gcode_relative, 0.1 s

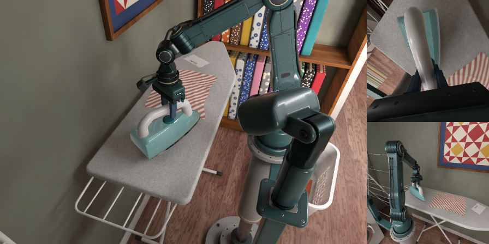R 355 93 1026, 0 0 -100, 86 -51 0, 29. Camera 81 728 1599, 25 -70 -67, -94 -33 0

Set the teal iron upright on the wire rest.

G91 G1 X-0.2 Y1.0 Z0.0 A0.0 B0.0 C0.0 S0.0
